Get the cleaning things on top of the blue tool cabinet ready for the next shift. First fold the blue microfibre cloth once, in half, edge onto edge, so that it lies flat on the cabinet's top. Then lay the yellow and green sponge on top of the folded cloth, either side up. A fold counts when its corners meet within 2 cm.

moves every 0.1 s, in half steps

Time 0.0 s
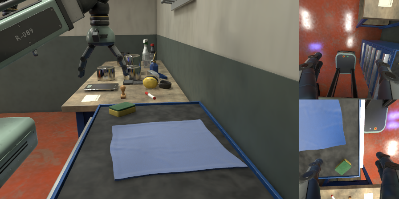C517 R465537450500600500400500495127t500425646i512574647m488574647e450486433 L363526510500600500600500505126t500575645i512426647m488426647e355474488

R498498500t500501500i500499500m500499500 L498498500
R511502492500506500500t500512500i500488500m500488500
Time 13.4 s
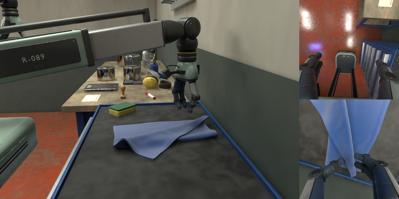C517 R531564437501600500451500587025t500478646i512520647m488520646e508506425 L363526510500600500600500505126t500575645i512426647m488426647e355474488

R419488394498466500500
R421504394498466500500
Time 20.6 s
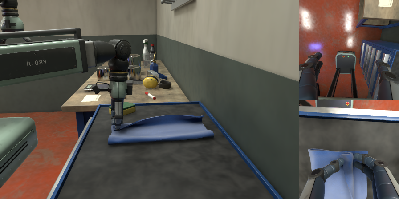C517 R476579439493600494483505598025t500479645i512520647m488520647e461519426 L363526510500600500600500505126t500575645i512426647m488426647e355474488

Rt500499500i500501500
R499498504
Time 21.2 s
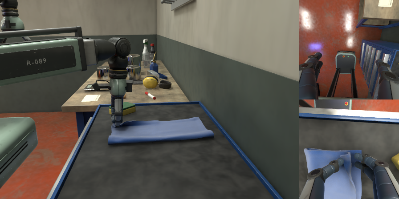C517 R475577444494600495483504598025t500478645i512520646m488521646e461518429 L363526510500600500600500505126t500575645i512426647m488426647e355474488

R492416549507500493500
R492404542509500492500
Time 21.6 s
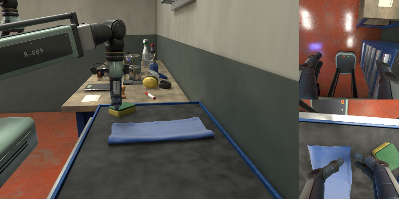C517 R475563451499600499483501599025t500479645i512520646m488521646e459508433 L363526510500600500600500505126t500575645i512426647m488426647e355474488

R497458517
hold
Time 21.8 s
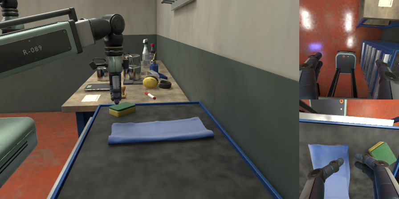C517 R475560452499600500483500599025t500479645i512520646m488521646e458505434 L363526510500600500600500505126t500575645i512426647m488426647e355474488

hold
hold
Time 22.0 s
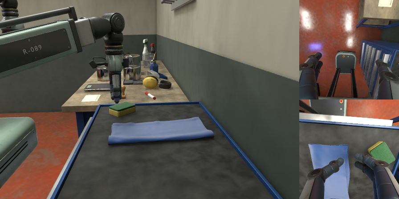C517 R475560452499600500483500599025t500479645i512520646m488521646e458504434 L363526510500600500600500505126t500575645i512426647m488426647e355474488

hold
R499500516500492498500t500492500i500508500m500508500
R499500535500484498500t500480500i500520500m500519500
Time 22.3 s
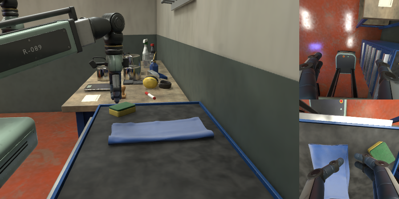C517 R475560452499600500483500599025t500478645i512520646m488521646e458504435 L363526510500600500600500505126t500575645i512426647m488426647e355474488

R499502555500472498500t500473500i500527500m500527500
R498502572500464500500t500479500
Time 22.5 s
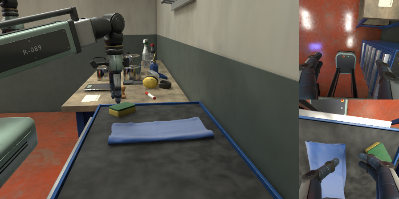C517 R475560456500600500476500597056t500463646i512535647m488535647e458504438 L363526510500600500600500505126t500575645i512426647m488426647e355474488

R500502580500460500500
R499502584502458500500
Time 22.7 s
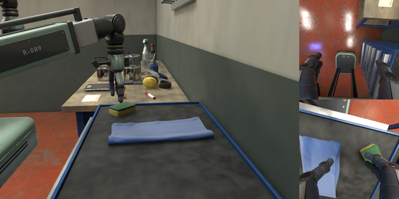C517 R475560462500600500466500594078t500452646i512546647m488546647e459504444 L363526510500600500600500505126t500575645i512426647m488426647e355474488

R499506584502458500500
R499510584502458500500
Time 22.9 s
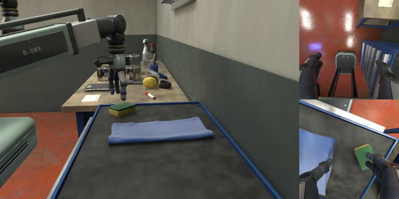C517 R475561469500600500455500589080t500451645i512548647m488548646e459504450 L363526510500600500600500505126t500575645i512426647m488426647e355474488

R498516582500458500500
R500522578500458500500
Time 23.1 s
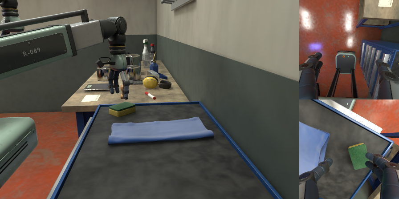C517 R475562476500600500445500584080t500451645i512548647m488548646e460505456 L363526510500600500600500505126t500575645i512426647m488426647e355474488

R499522566500464498500
R498520549502472498500
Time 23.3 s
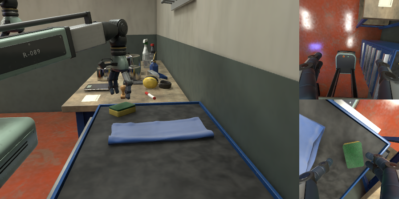C517 R475563480500600500438500579080t500451645i512548647m488548646e461506461 L363526510500600500600500505126t500575645i512426647m488426647e355474488

R498512529502482500500
R499504515
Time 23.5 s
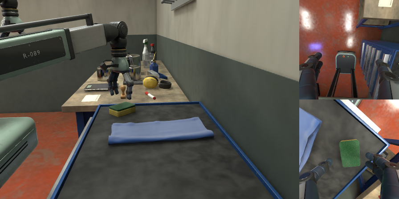C517 R475566485501600500432500573080t500451645i512548647m488548646e461508464 L363526510500600500600500505126t500575645i512426647m488426647e355474488

hold
hold
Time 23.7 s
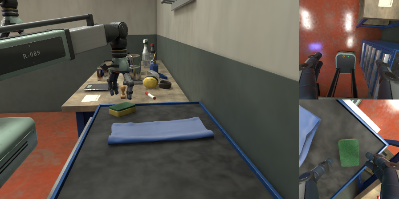C517 R475566485500600500430500572080t500451645i512548647m488548646e461508464 L363526510500600500600500505126t500575645i512426647m488426647e355474488

hold
hold
R500516498498498500500
